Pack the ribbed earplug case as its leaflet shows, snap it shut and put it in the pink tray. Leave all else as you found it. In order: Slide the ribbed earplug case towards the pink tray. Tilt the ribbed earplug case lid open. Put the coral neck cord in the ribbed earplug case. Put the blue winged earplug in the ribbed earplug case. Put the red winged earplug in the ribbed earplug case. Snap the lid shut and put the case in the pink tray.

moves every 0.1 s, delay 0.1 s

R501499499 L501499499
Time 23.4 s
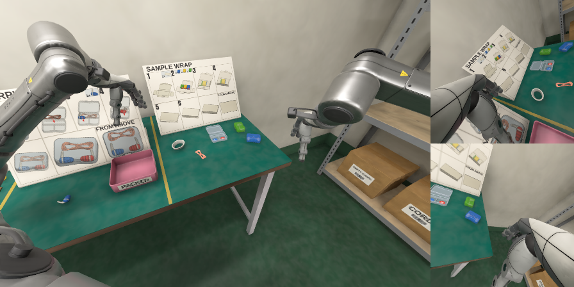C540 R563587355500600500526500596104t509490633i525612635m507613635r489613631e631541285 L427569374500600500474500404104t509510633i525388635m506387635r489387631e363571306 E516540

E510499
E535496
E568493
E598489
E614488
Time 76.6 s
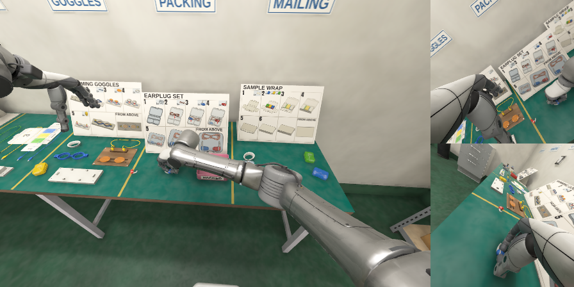C543 R444656371500600500406500533000t518538622i519561624m507547574r489544566e543603318 L399568355500600500495500400104t509510633i525388635m506387635r489387631e351570276 E503543

R501489499
R502478498500502500500
R504467498500504500500
R507458498500506500500e510486510
R512453497500508500500
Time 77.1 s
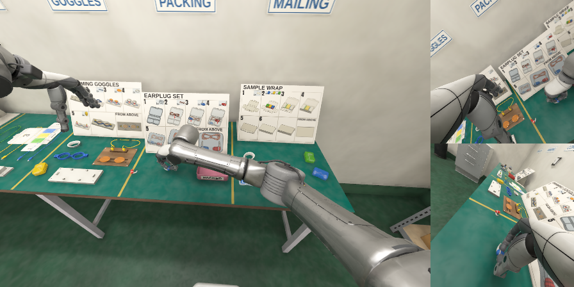C543 R445647371500600500407500536001t518538623i519561624m507548572r489545563e546600320 L399568355500600500495500400104t509510633i525388635m506387635r489387631e351570276 E503543

R520460495499511500500
R530475494499515500500
R538488493500517500500
R542495492500518500500
R542499491499518499500
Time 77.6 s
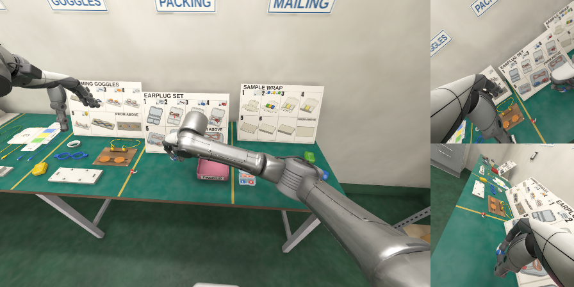C543 R458630369499600501418499557001t518538623i519561624m507548572r489545563e559600321 L399568355500600500495500400104t509510633i525388635m506387635r489387631e351570276 E503543

R541501491499517499500
R541501492499518499500
R542500492499518499500
R541500491500518499500
R541501491500518499500
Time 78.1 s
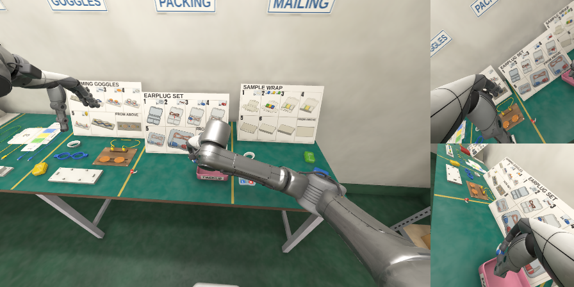C543 R480630365499600500441499581000t518538623i519561624m507548572r489545563e574608314 L399568355500600500495500400104t509510633i525388635m506387635r489387631e351570276 E503543

R542501492499518499500e522508486
R541500492499517500500
R542500491500518499500
R542501491500518499500
R542501492499518499500
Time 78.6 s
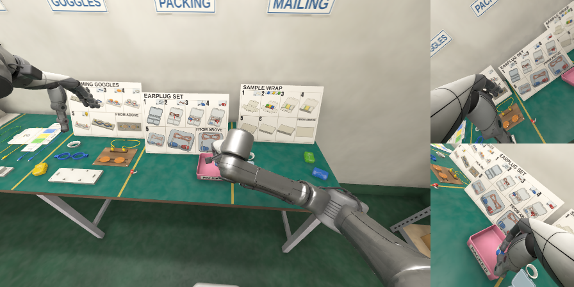C543 R502630361499600501472499596000t518538623i519561624m507548572r489545563e586615305 L398568355500600500495500400104t509510633i525388635m506387635r489387631e351570276 E503543

R542502492499518499500
R543507491499517499500e520507483
R544514491499516499500e522508479
R538517492500513499500e519508478
R528516494500509499500
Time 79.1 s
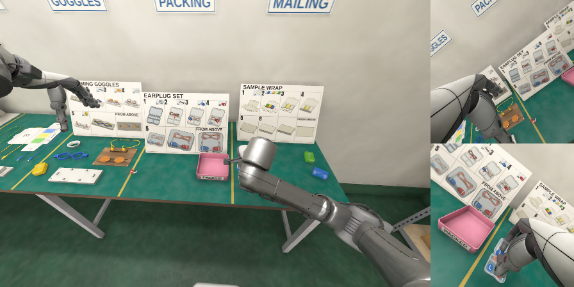C543 R525633357499600500504500600000t518538623i519561624m507548572r489545563e597619295 L398568356500600500495500400104t509510633i525388635m506387635r489387631e351570276 E503543

R516514496500505499500
R508512498500503499500
R503509499
R501505499
R501502499
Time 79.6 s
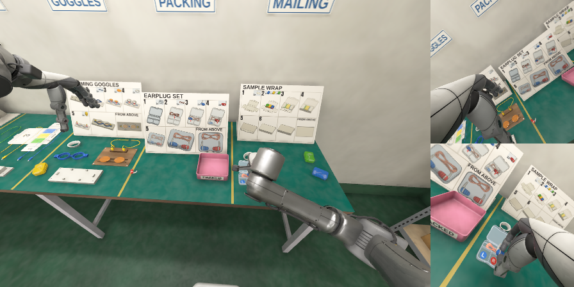C543 R533640355500600500513500599000t518538623i519561624m507548572r489545563e601622288 L398568356500600500495500400104t509510633i525388635m506387635r489387631e350570276 E503543

hold
hold
hold
R496506500496500501500
R491513501493500501500
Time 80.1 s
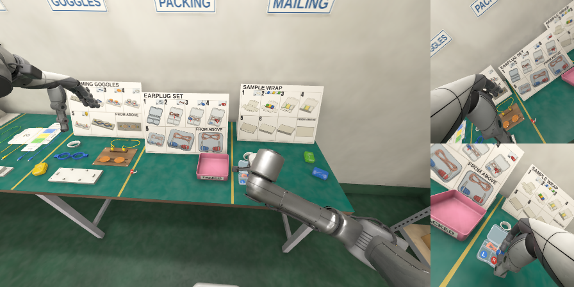C543 R533641355500600499513501599000t518538623i519561624m507548572r489545563e601622287 L398568356500600500495500400104t509510633i525388635m506387635r489387631e350570276 E503543

R489516502492500500500
R489517502492499501500
R493514501494499501500
R497511499497500500500
R500510499
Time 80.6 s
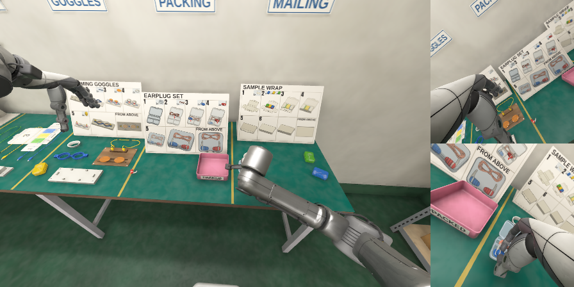C543 R527650356499599486512514598000t518538623i519561624m507548572r489545563e595624290 L398568356500600500495500400104t509510633i525388635m506387635r489387631e351570276 E503543

R501509499
R501505499500500501500t500505498i500496499
hold
hold
hold
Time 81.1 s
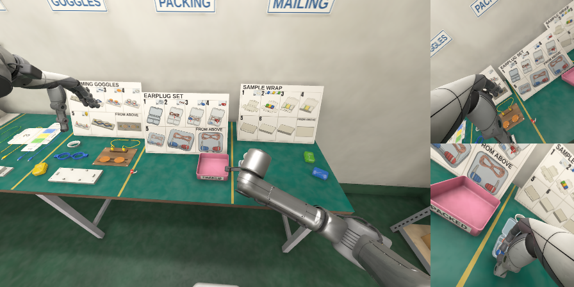C543 R527653356499599485513515598000t518538622i519562625m507548572r489545563e595625289 L398568356500600500495500400104t509510633i525388635m506387635r489387631e350570276 E503543

Rt500502499i500498499
Rt500500501i500499500
Rt500499500i500501500
Rt500499500
Rt500499499i500501499
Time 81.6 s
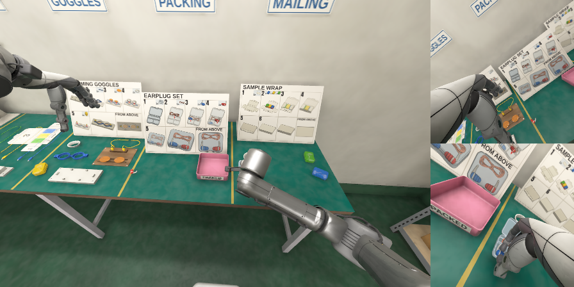C543 R527653356499599485513515598002t517537623i519563625m507548572r489545563e595625289 L398568356500600500495500400104t509510633i525388635m506387635r489387631e350570276 E503543

Rt500499500i500502500
Rt500497500i500503500
Ri500504500m500500501r500500501
Rt500499500m500499504r500499504
Rm499499506r500499506
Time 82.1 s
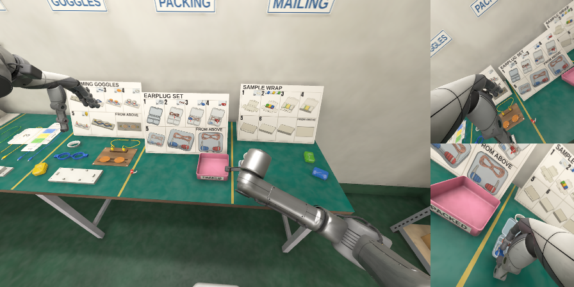C543 R527653356499599485513515598006t517534622i519566625m507548572r489545563e595625289 L398568356500600500495500400104t509510633i525388635m506387635r489387631e350570276 E503543

Ri499500499m499500506r500499506
Ri500499499
Rm500500502
Ri500499500
Rm500500501r500500501
Lm500501500
Li497500500m499516499r500509501
Li494500500m498543486r499540495
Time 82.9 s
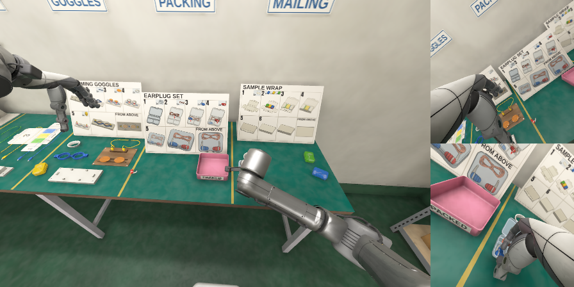C543 R527653356499599485513515598006t517535622i518567624m507547580r489543571e595625289 L398568356500600500495500400104t509510633i525388635m506388635r489387631e350570276 E503543

Li493500500m500558462r500566467
Li495500500m501545450r500555446
Li497500500m502521462r502526452
Lr501505475
Lm500501494r501500491
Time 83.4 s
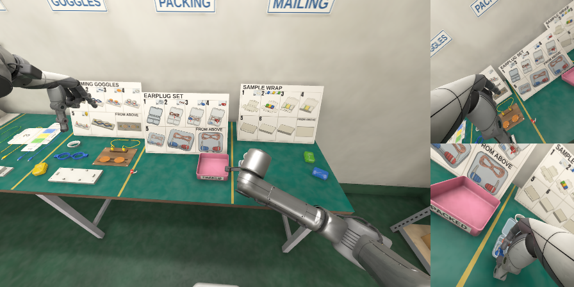C543 R527653356499599485513515598006t517535622i518567624m507547580r489543571e595625289 L398568356500600500495500400075t509510633i517388634m506451591r488456589e350570276 E503543

Lr500500495
R500493499e501495505 L501504500500502500500t501495501i500503501
R500482499 L501513501500507500500t502491501i500507501
R501468499 L500522503500511500500t502489500i500509500
R501456499 L500530505500515500500t502490500i500510500
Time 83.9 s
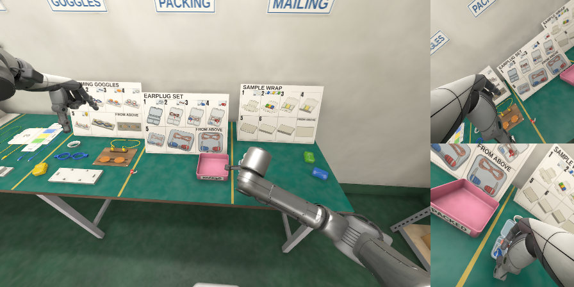C543 R527650356498599485513515598006t517535622i518567624m507547580r489543571e595623290 L398571356500600500490500400066t509505634i516393636m506453580r489457572e350572275 E503543

R505451499e501482521 L500535506501517500500t502491499i500509499
R515452498e518469522 L500537507501518500500t502490496i500510496
R529461496501499499500e541457514 L500536507500518500500t503490492i500511492
R543475495503499499500e556455498 L500535506500517500500t503490490i500510490
R551486494503499500500e556467480 L501535505501517500500t502490492i500509492
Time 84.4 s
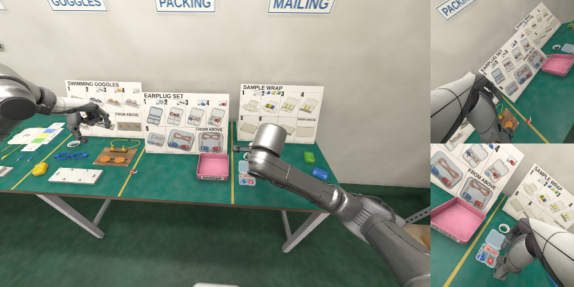C543 R532628355499599486513514598006t517535622i518567624m507547580r489543571e604610299 L398588360500600500463500407043t512490632i517409633m506453580r489457572e353585271 E503543

R554492493502498501500e549480468 L500536506501518500500t502490496i500509496
R553494493503498500500e543485462 L499536507500518500500i501509499
R553494493503498500500 L499536507500518500500t501496500i501503500
R553494493503499500500e534488457 L500536506501518500500t500497500i500503500
R554495493503499500500e530489456 L500536506501517501500t499502502
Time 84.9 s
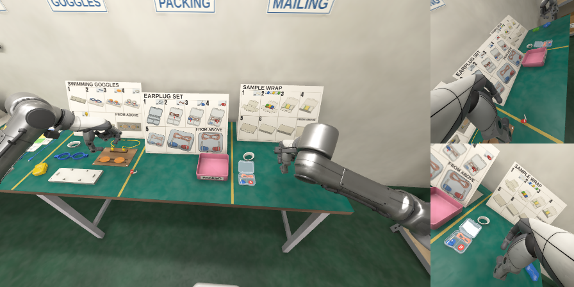C543 R559622353500600492509508599006t517535622i518567624m507547580r489543571e630597282 L397609364500600500434500425021t515476622i517424624m506453580r489457572e356594270 E503543

R553495493503498500500 L499535506500517501500t499501500i501508498m500500499r500499499
R552495494504499500500 L499534507500517500500t500499500i500501500m500500501r500499500
R544495495503499500500 L500530506501515500500t501496499
R533497495502499499500 L500524504501511500500
R520498497502500499500 L499518502500506500500m500499500r500501500
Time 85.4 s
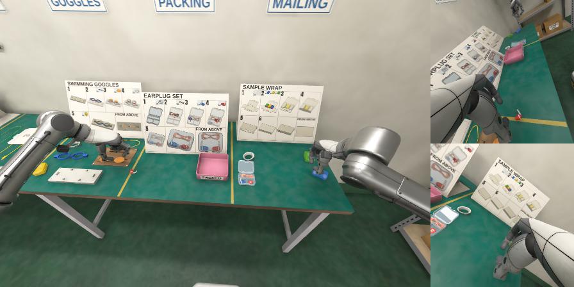C543 R587619350499600498507502600006t517535622i518567624m507547580r489543571e644588259 L396629368501600500413500451018t515475623i518428623m506454580r489456571e361599275 E503543

R509498498 L500515500500503501500
L500509499
L500503499
hold
L500499499
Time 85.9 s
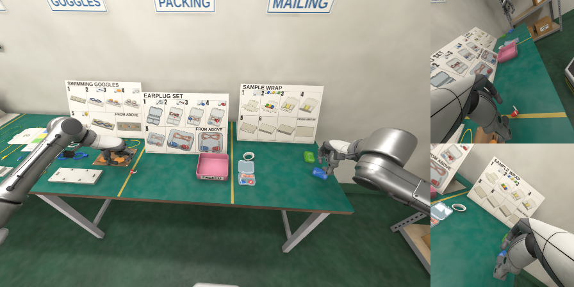C543 R594619350500600500506500600006t517535622i518567624m507547580r489543571e647585254 L396637369500600500409500459017t516472622i517426624m506453580r489457571e363601277 E503543

hold
hold
hold
L500498498
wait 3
L503510501500499500500
L506522503500498500500
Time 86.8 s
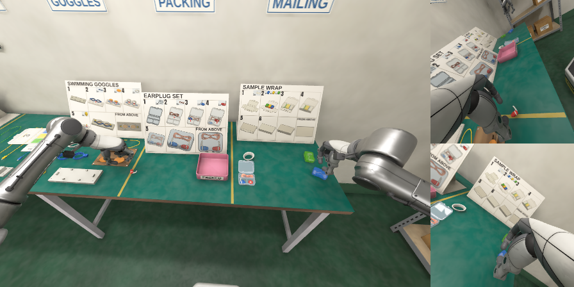C543 R594619350500600500506500600006t517535622i518567624m507547580r489543571e646585254 L396637369500600500409500459017t516472622i517426624m506453580r489457571e362601276 E503543

L507527503500497500500
L507526502
L505522501501499500500
L502517500501499500500
L501514500
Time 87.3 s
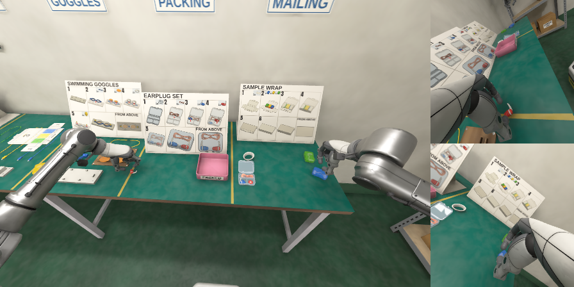C543 R594619350500600500506500600006t517535622i518567624m507547580r489543571e646585254 L399649370500600500410500456017t516472622i517426624m506453580r489457571e366607276 E503543

L501513499
L500507499
hold
L500499499
hold
Lt500498500i500502500
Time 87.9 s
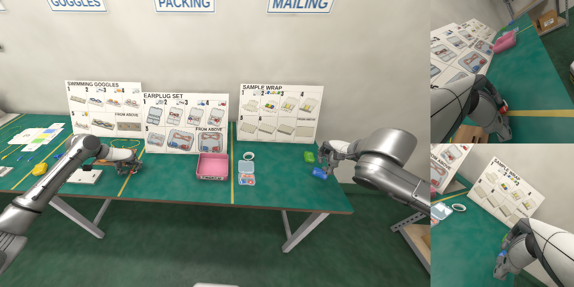C543 R594619350500600500506500600006t517535622i518567624m507547580r489543571e646585254 L399656371500600500411500455017t516472622i517426624m506453580r489457571e368609276 E503543

Lt501495500i501505500
Lt501495500i501505500
Lt501495500i501505500
Lt501495500i500505500
Lt501495500i500505500
Lt501495500i500506500
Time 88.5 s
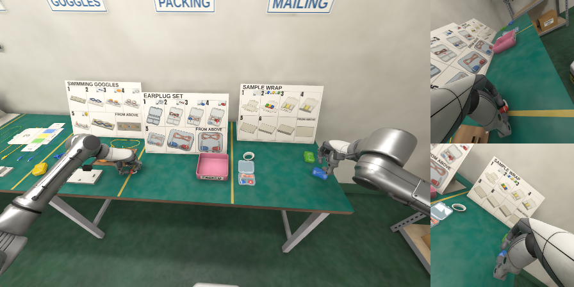C543 R594619350500600500506500600006t517535622i518567624m507547580r489543571e646585254 L399656371500600500411500455007t517466623i519432624m506453580r489457571e368609276 E503543

Lt501495500i501506500
Lt501495500i501506500
Lt500497499i500503498
Lt500496498i500504497m500500497r500500497
hold
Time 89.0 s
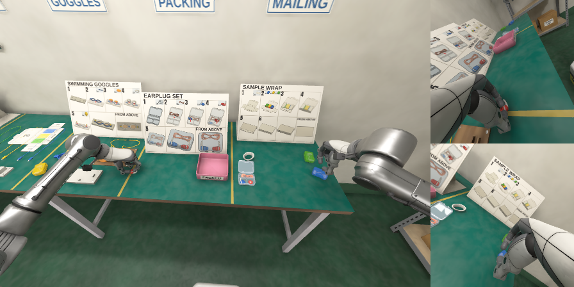C543 R594619350500600500506500600006t517535622i518567624m507547580r489543571e646585254 L399655371500600500411500455000t518461623i519437625m506453580r489457571e368609276 E503543

Lt501494498i501506498m500500496r500500497
Lm500500497r500500497
Lm500500497r500500497
L500498499m500500497r500499497
L500493499
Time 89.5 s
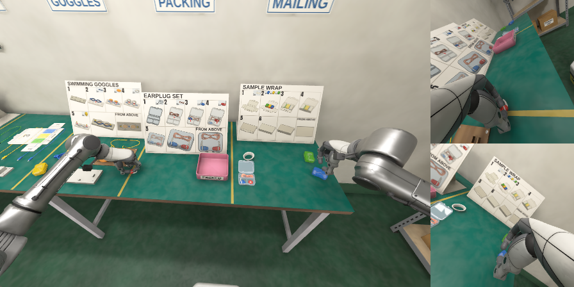C543 R594619350500600500506500600006t517535622i518567624m507547580r489543571e646585254 L399656371500600500411500455000t518461623i519437624m507453575r489457566e368609276 E503543

L500484499500499500500
L502472499500498500500m500500498r500499499
L503462499500497500500
L504454499500496500500e494488505
L506450498500495500500
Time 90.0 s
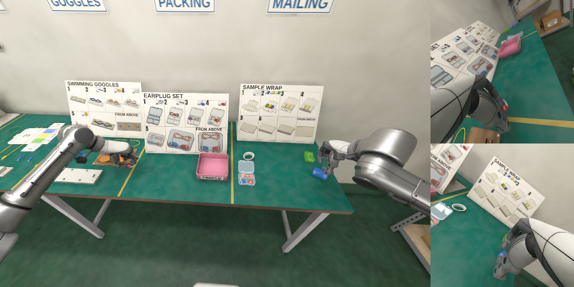C543 R594619350500600500506500600006t517535622i518567624m507547580r489543571e647585254 L400642371500600500412500452000t518461623i519437624m507453571r489455564e365606276 E503543

L514453497500494499500
L524459496499492499500
L537475495499490500500
L547489494500489500500
L551497492500488499500
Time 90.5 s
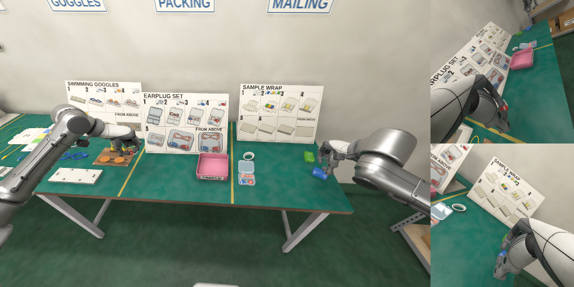C543 R594619350500600500506500600006t517535622i518567624m507547580r489543571e647585254 L411623369499600500419500441000t518461623i519437624m507453571r489455564e363601279 E503543

L551499492500488499500e521520511
L552500492501489500500e526522515
L552499492501489500500e528520517
L551499492500489500500e531518519
L551499493500489500500
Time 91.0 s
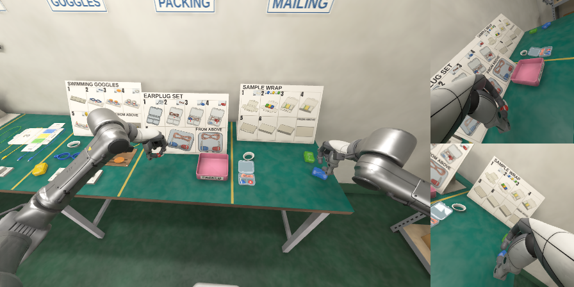C543 R594619350500600500506500600006t517535622i518567624m507547580r489543571e646585254 L442622366500600500436500423000t518461623i519437624m507453571r489455564e375611285 E503543

L551500492500489500500
L551500492500488499500
L551499492501488499500
L551499492501489500500
L551499492500489500500
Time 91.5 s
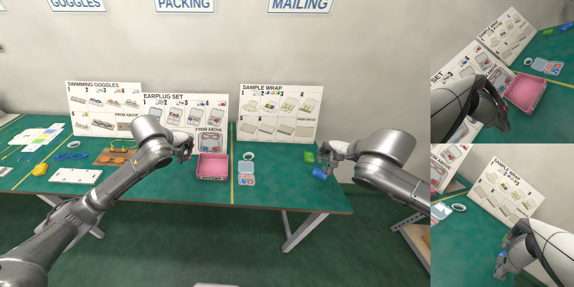C543 R594619350500600500506500600006t517535622i518567624m507547580r489543571e646585254 L467622362500600500453500412000t518461623i519437624m507453571r489455564e395620297 E503543

L551499493500489500500
L550499493500489500500
R499499499 L550499492500489500500
L551499492500489500500
L550501492500489500500e547493515
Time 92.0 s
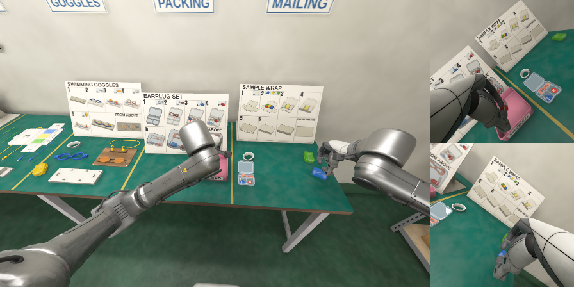C543 R594619350500600500506500600006t517535622i518567624m507547580r489543571e646585254 L496622359500600500474500404000t518461623i519437624m507453571r489455564e423623307 E503543

L549507492501489500500e534484520
L546514493501489500500e526478522
L539522494500490500500e519478519
L532529494500492499500e514481515
L522527496500494499500e509486511
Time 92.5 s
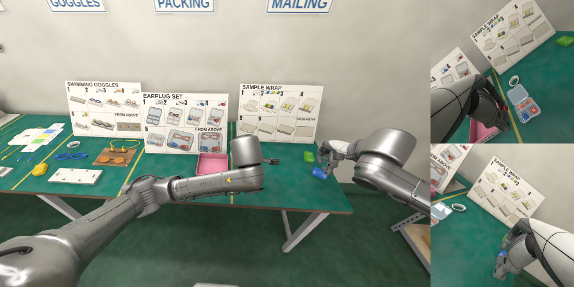C543 R594619350500600500506500600006t517535622i518567624m507547580r489543571e646585254 L522628356499600500495500400000t518461623i519437624m507453571r489455564e441615317 E503543

L513520497500496499500e505489508
L506514498e500492506
L501511499e497495504
L499507499e497495504
L499503499e498494505
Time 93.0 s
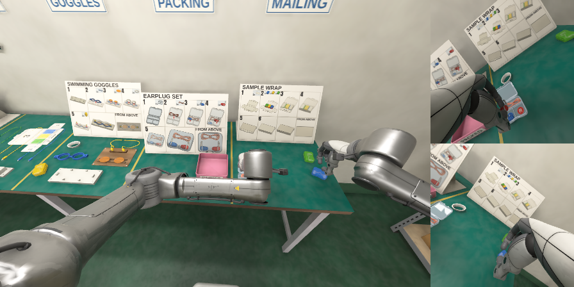C543 R594619350500600500506500600006t517535622i518567624m507547580r489543571e646585254 L529640355499600501501501400000t518461623i519437624m507453571r489455564e443610321 E503543

Le499495504
hold
hold
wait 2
L498499500
hold
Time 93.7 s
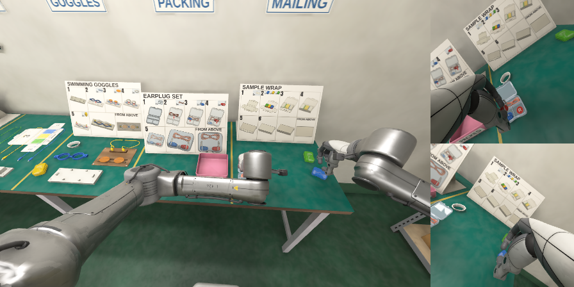C543 R594619350500600500506500600006t517535622i518567624m507547580r489543571e646585254 L529640355500600500501500400000t518461623i519437624m507453571r489455564e442608322 E503543

L498499499
hold
hold
L504506500496500500500e504494504
L509514501492500500500e507488508
L510517503491500501500e509485509
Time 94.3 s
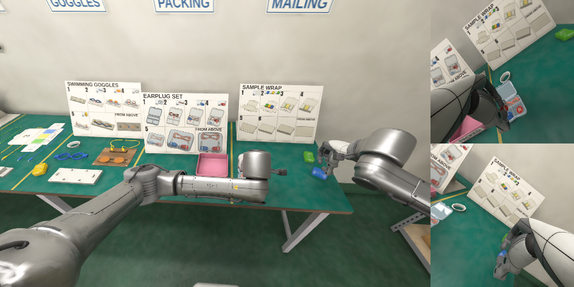C543 R594619350500600500506500600006t517535622i518567624m507547580r489543571e646585254 L529641355500600500501500400000t518461623i519437624m507453571r489455564e443607323 E503543

L510517503491501501500e509486508
L507513501494501500500e507492504
L503511500497500499500e504500500
L500509499499500499500
L499508499
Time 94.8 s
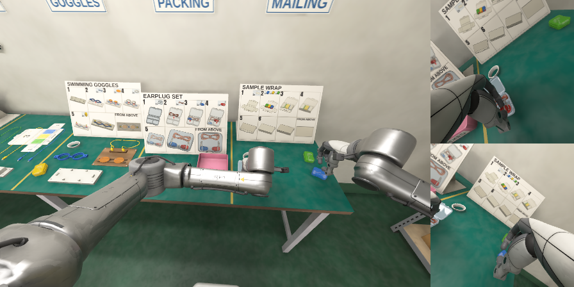C543 R594619349500600500506500600006t517535622i518567624m507547580r489543571e646585254 L534651356499599485501485401000t518460622i519437624m507453571r489455564e446602325 E503543

L499505499
hold
hold
hold
Lt500497499i500503499
Lt500501500i500501500
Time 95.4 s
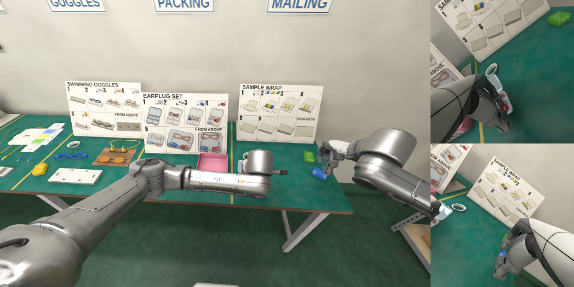C543 R594619349500600500506500600006t517535622i518567624m507547580r489543571e646585254 L534653355499599485500485401000t518461623i519437624m507453571r489455564e446603325 E503543

Li500499500
Lt500501500
Li500499500
Lt500501500i500499500
Lt500503500i500496500
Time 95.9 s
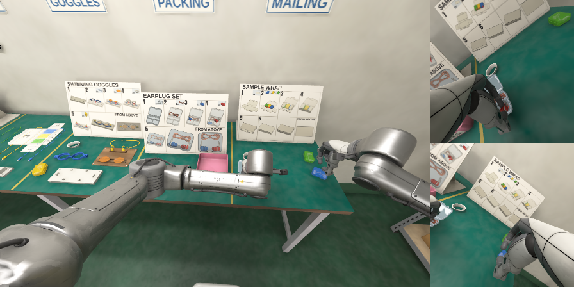C543 R594619349500600500506500600006t517535622i518567624m507547580r489543571e646585254 L534653355499599485500485401003t518462623i518435625m507453571r489455564e446603325 E503543

hold
Li500498499m500500503r500501503
Li500501499m500500506r500501505
Lm500500506r500501506
Lm500500505
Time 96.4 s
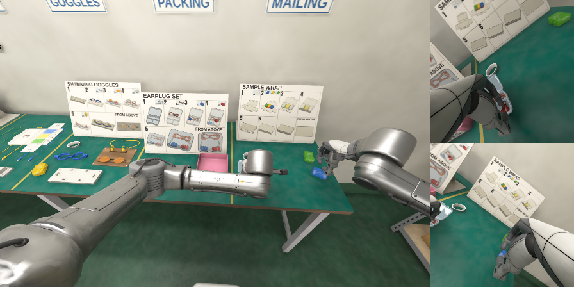C543 R594619349500600500506500600006t517535622i518567624m507547580r489543571e646585254 L534653355499599485500485401007t517465623i519433624m507453575r489456568e446603325 E503543

Lr500500502
Lm500500502r500500501
hold
R496500500500497500500t499497500i499503500 L500492499m500500501
R490501502500493500500t499493500i499507500 L500481500
R483501505500489500500t499490500i499510500 L499468500e501478513
